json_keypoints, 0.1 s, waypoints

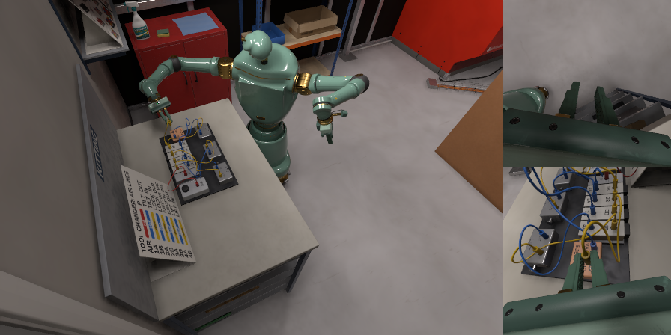R 555 -405 973, 40 67 -63, 86 -51 0, 12. L 455 447 1038, -5 39 -92, 99 11 -1, 26. Base. Camera 1438 386 2020, -56 -20 -80, -33 94 0
{"right": {"points": [507.6, -485.1, 1048.4, 541.3, -396.7, 972.7, 569.2, -413.3, 972.8]}, "left": {"points": [460.6, 401.0, 1148.8, 477.9, 449.7, 1038.1, 432.2, 444.8, 1038.4]}, "base": [0.0, 0.0, 0.000]}

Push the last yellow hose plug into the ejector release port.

{"right": {"points": [503.8, -489.0, 1015.3, 546.5, -399.7, 946.7, 564.0, -410.3, 946.9]}, "left": {"points": [459.6, 402.6, 1148.4, 477.2, 450.4, 1037.3, 431.5, 445.5, 1037.5]}, "base": [0.6, 0.2, -0.001]}
